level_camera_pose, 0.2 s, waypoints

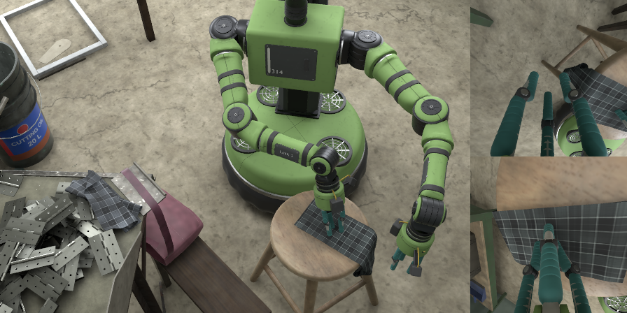R 190 1405 747, 13 91 -40, -96 22 18, 28. L 357 1380 617, -13 98 -14, -95 -16 -28, 37. Camera 1872, -6 81 58, 100 7 0
R548851437513591460404522518028 L589845404487598486405484472037

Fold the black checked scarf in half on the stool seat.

R542852441513591460404522518028
